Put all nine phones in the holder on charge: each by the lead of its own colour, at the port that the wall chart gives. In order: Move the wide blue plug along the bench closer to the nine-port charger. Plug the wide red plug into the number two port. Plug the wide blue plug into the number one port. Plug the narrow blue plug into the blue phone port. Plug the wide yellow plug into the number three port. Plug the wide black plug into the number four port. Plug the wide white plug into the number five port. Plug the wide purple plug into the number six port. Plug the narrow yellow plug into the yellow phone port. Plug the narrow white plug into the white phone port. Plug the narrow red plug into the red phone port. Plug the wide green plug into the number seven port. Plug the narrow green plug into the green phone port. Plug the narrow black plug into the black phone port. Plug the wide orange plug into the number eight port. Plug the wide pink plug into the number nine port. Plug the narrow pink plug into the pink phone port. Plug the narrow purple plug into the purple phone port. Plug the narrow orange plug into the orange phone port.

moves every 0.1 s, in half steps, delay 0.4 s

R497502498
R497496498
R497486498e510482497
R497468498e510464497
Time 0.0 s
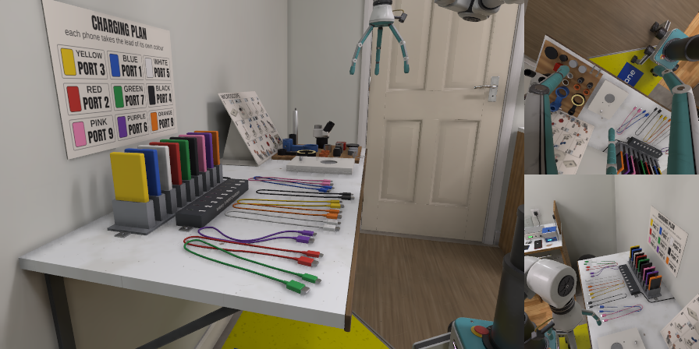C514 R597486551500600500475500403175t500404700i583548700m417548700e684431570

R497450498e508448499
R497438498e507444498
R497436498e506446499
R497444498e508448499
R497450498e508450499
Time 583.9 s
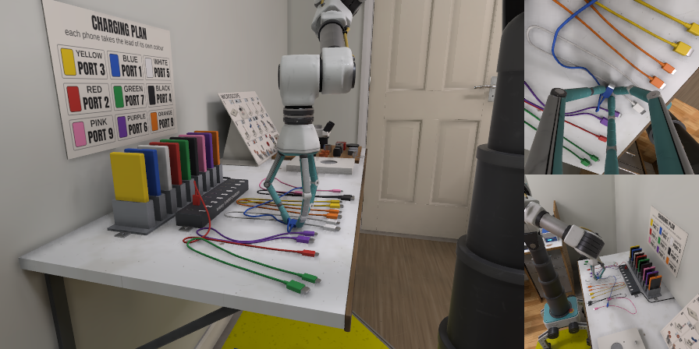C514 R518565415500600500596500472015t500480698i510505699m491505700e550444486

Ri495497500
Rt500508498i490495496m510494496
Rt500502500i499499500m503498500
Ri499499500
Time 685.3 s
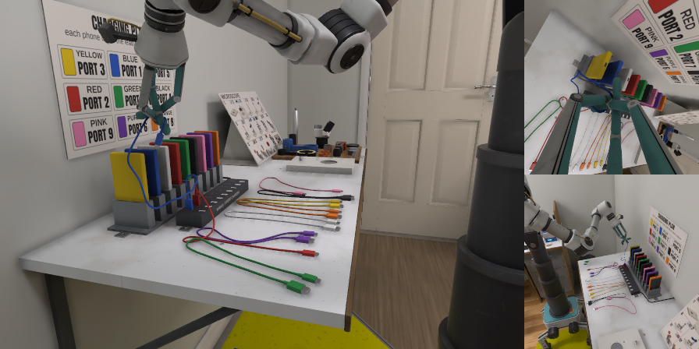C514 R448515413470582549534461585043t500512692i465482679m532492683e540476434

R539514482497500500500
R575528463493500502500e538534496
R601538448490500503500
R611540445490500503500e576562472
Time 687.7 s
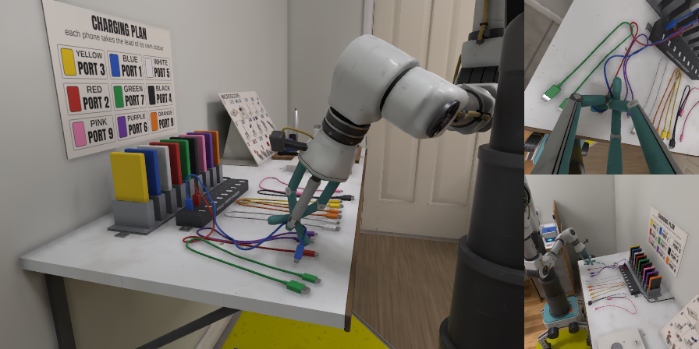C514 R510559383466587536536477590044t500512692i465482679m532492683e605503415

hold
hold
Rt500491504i510504501m488496501
R502502501t500483504i519509513m480501509
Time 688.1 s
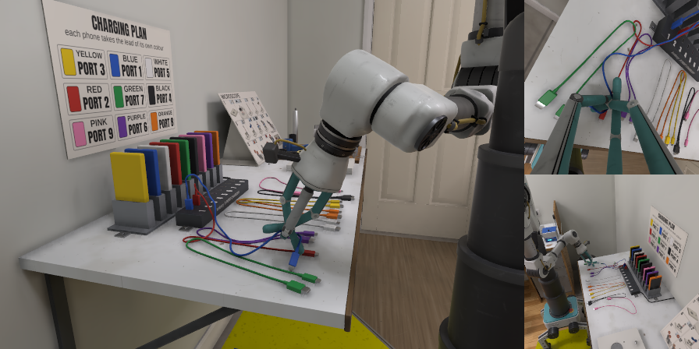C514 R508562384466587535536477591044t500513692i465482678m533492683e605503413

Rt500484504i519510514m479502510
Rt500484503i518512514m479504509
Rt500483503i517510509m482504506
Rt500483502i517509509m482504505
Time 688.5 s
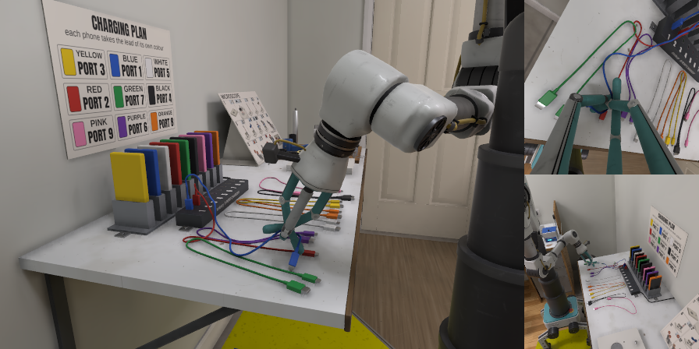C514 R508562384466587535536477591030t500504695i469481678m524493686e605503413

Rt500484501i518508509m481504505
Rt500488500i518509508m481504504
Rt500493500i516509506m483506503
Ri515510505m484507502
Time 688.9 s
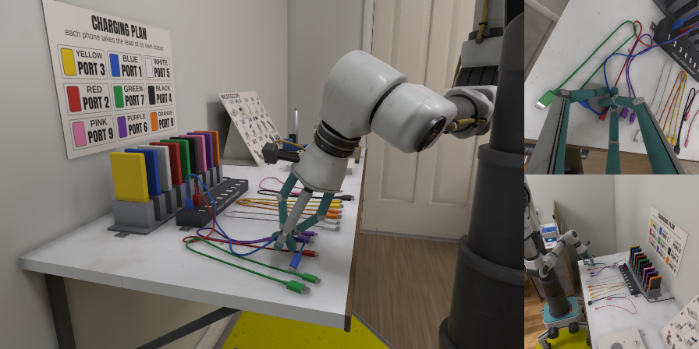C514 R508562384466587535536477591019t500478699i482490688m506503695e605503413

Ri515510503m487507501
Ri515509502
Ri515509502
Ri511507501
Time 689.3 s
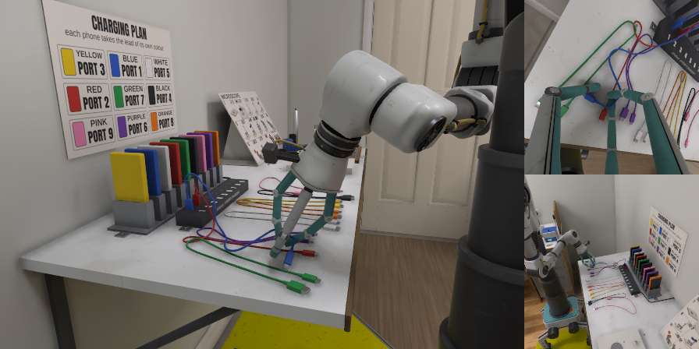C514 R508562384466587535536477591021t500469699i502501697m484509699e605503413

hold
hold
hold
hold
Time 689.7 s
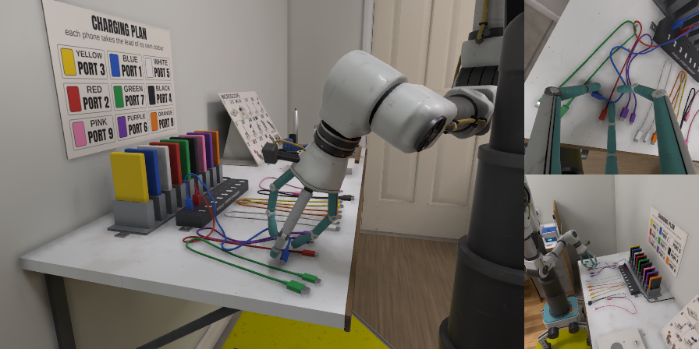C514 R508562384466587535536477591042t500469699i520512699m477514699e605503413

hold
R506490499
R508476496
R509464494
